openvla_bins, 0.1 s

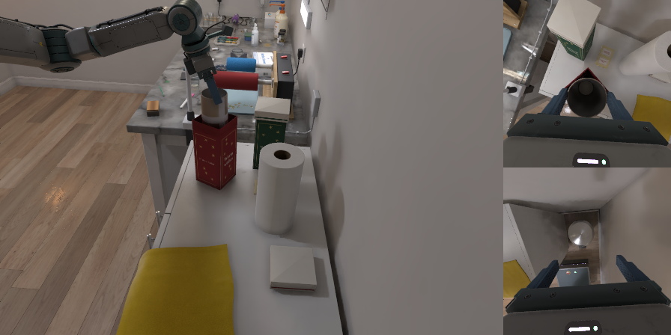R 29 380 267, -5 80 60, -5 60 -80, 110. L -102 -207 906, 26 72 65, 25 60 -76, 74. Camera 687, 5 -80 -60

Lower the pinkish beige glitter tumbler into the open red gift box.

128 128 128 128 128 128 255 128 135 133 128 128 128 149
